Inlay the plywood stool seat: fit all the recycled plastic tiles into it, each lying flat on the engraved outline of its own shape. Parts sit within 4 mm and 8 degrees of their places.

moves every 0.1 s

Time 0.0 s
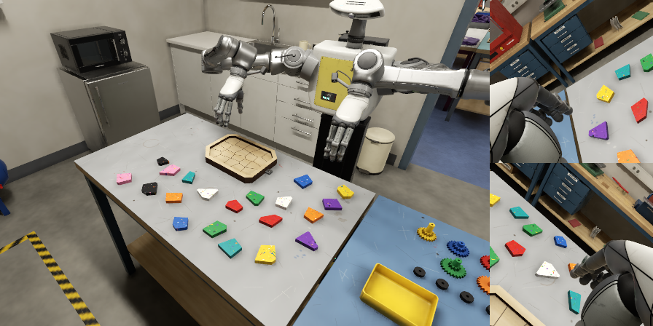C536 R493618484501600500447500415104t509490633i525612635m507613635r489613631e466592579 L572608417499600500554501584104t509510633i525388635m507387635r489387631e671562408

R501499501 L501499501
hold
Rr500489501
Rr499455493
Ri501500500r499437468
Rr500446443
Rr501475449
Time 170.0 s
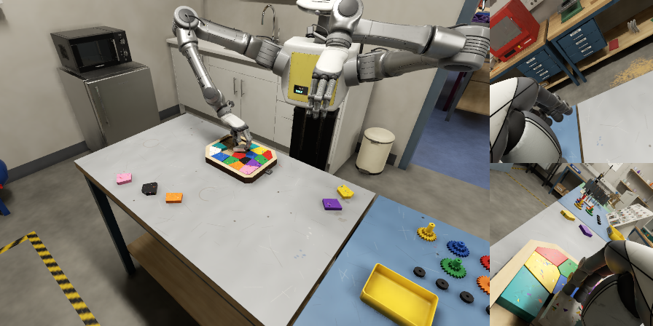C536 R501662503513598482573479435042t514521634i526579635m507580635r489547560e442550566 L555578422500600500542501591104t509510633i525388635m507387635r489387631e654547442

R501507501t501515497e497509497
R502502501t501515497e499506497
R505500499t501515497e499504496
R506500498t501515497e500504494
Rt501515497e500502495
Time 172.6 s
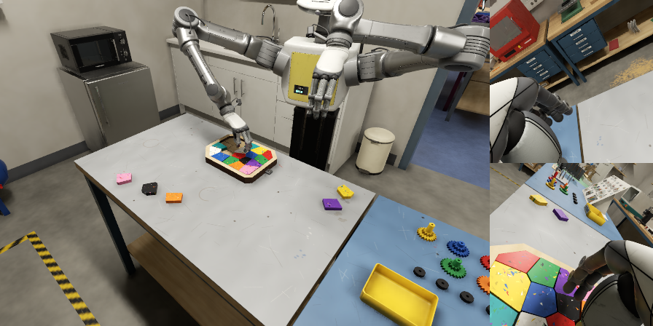C536 R501657492509599486551483415049t513518634i526583635m507584635r489543571e441551564 L555578422500600500542501591104t509510633i525388635m507387635r489387631e654547442

R501491463507541499500t500498500i500502500m500502500
R501490466506541500500
R504490469505541500500e509515452
R507491472505540501500
R509492478504536503500
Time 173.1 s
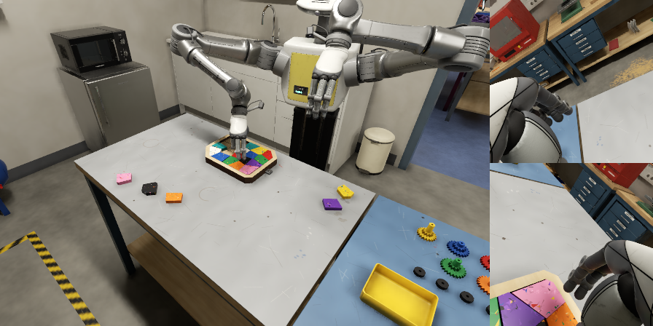C536 R502653475504600495480496402053t513516634i526585635m507586636r489543571e442563547 L555578422500600500542501591104t509510633i525388635m507387635r489387631e653547442

R508494484503530503500
R506497491502521503500
R504500495501513502500
R503500499500506501500
R501500500
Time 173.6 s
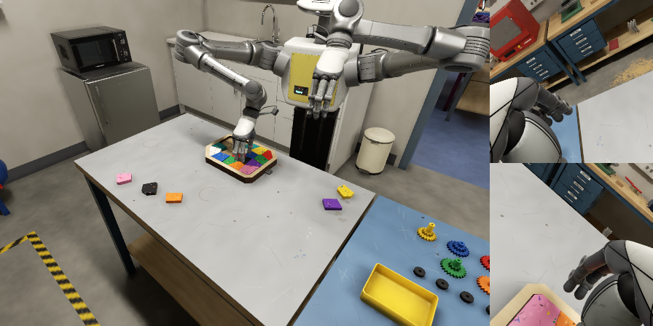C536 R504652470500600498449498414053t513516634i526585635m507586636r489543571e449565531 L555578422500600500542501591104t509510633i525388635m507387635r489387631e654547442

hold
hold
R501499501
B501501506
B504504519
B507508534
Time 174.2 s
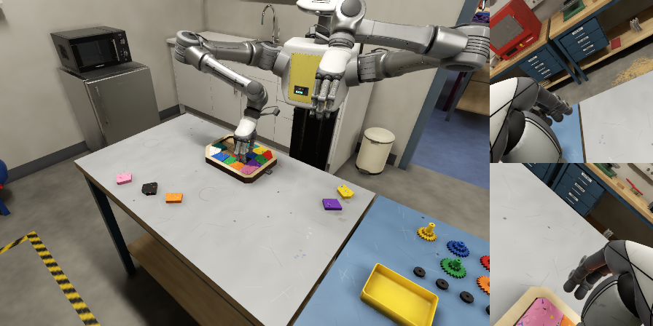C536 R507652468500600497450498413053t513516634i526585635m507586636r489543571e451565526 L558578421500600499540501592104t509510633i525388635m507387635r489387631e657547442

B510511548
B512513559
B514515568
B515517572
B515518575
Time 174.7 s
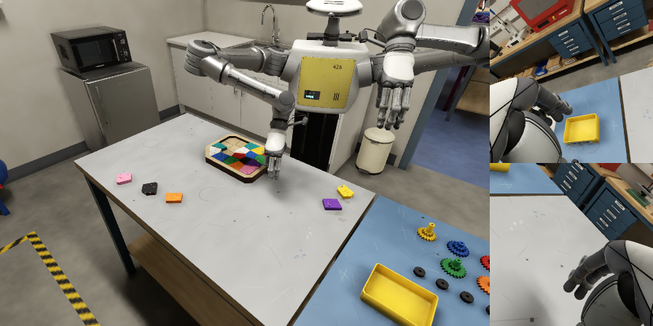C536 R532652445500600498468498405053t513516634i526585635m507586636r489543571e469565488 L592578409500600500522500598104t509510633i525388635m507387635r489387631e688547451

B514517574
B513516569
B512514561
B511511551
B508508538
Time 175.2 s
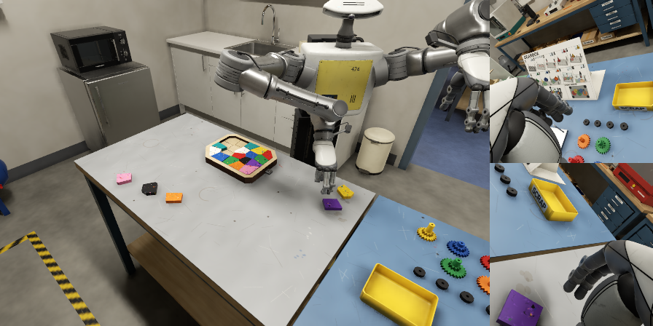C536 R574652424500600498494498400053t513516634i526585635m507586636r489543571e497564452 L642578405499600499496501600104t509510633i525388635m507387635r489387631e719547468

B505505524
hold
hold
hold
hold
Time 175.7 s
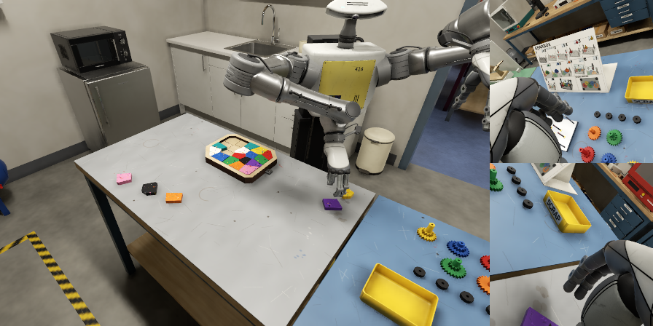C536 R581652422501600498498498400053t513516634i526585635m507586636r489543571e503565446 L648578405500600499491501600104t509510633i525388635m507387635r489387631e724547472

hold
hold
hold
hold
R500505502
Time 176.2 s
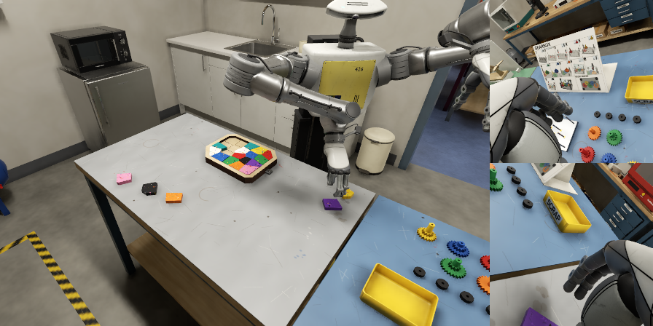C536 R581652422501600498498498400053t513516634i526585635m507586636r489543571e503565446 L649578405500600499492501600104t509510633i525388635m507387635r489387631e724547471

R501513502
R501522501
R501528501
R501530502
R500528502
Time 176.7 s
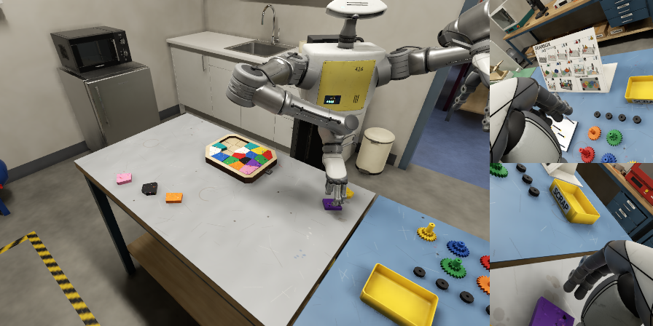C536 R581664422501600498498498400053t513516634i526585635m507586636r489543571e505573444 L649578405500600499492501600104t509510633i525388635m507387635r489387631e724547471

R499521501
R499514501
hold
hold
R500499501
hold
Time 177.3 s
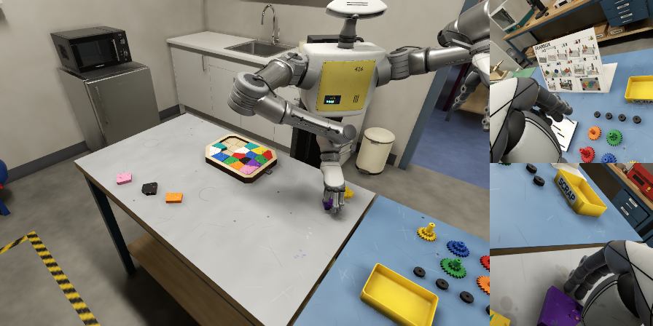C536 R581671422501600498498498400053t513516634i526585635m507586636r489543571e506578443 L649578405500600499492501600104t509510633i525388635m507387635r489387631e724547471

Rt500502500i500498500m500498500
Rt501506500i500495500m500495500
Rm500495500
Rt501505500i500495500m500495500
Rt501504500i500495500m500495500
Rt500499500i500499500m500499500
Rt500506499i499498499m500498499
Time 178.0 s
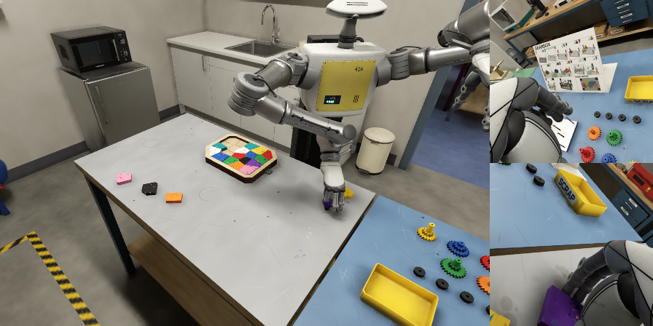C536 R581671422501600498498498400043t514520634i526580636m507580636r489543571e506578443 L649578405500600499492501600104t509510633i525388635m507387635r489387631e724547471

Rt501512498i499496499m499496498r500500497
Rt501516497i499493499m499494498
Rt501514497r500500497
R500498501t501515497i499492499m500493498r500500497
R500491501t501514497r500500497
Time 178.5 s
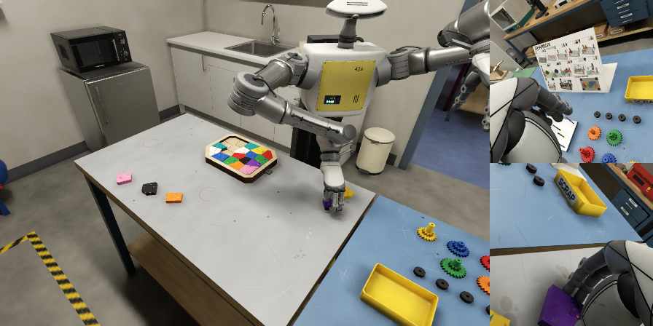C536 R581671422501600498498498400041t514523634i525580636m507580635r489543567e506578443 L649578405500600499492501600104t509510633i525388635m507387635r489387631e724547471

R499482502500502500500t501514497r500500497
R494469505500508500500t500514497r500501497
R488462511501516500500t500514497r500501497
R480469521502529499500t500514497r500501497e501485502
R473482530502540499500t500514497r500501498e506497497
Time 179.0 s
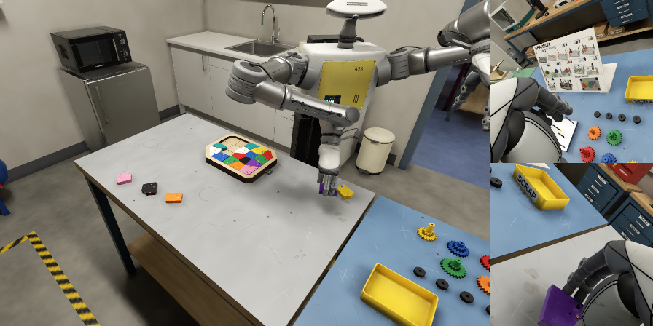C536 R574656428502600499467500406041t514523634i525579636m507579635r489544562e504570444 L649578405500600499492501600104t509510633i525388635m507387635r489387631e724547471

R469492533502546499500t500514497e506506495
R468496533503547500500t500514497r500502499e506505496
R467499535504547501500t500514497e508492498
R467501537504547501500t500514498e507482500
R467499538504548501500t500514498e494489505
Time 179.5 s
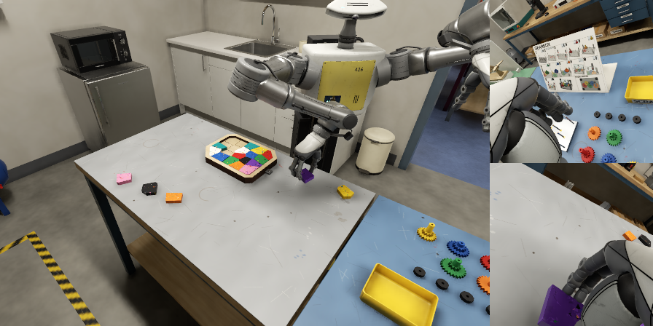C536 R558655446504600501407504463041t514522634i525579636m507579635r489547561e507567444 L649578405500600499492501600104t509510633i525388635m507387635r489387631e724547471

R466499539504548501500t500514497e478503511
R465500539504547501500t500515497e468511517
R464501540505547501500t500514497e461510524
R464501542505548501500t499514497e455508532
R464501544505548502500t499514497e452505540
